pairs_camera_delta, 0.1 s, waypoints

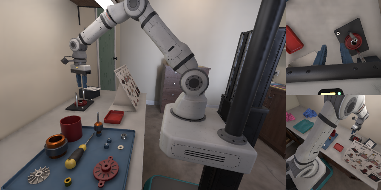R -360 -57 787, -6 95 31, -90 -18 39, 32. Base. Camera 1164, 6 -95 -31

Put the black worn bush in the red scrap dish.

position x=-44 y=-19 z=+61 rotation rx=-0.2 ry=+0.0 rz=+0.1 | base forward=+0 left=+0 turn_left=+0.0
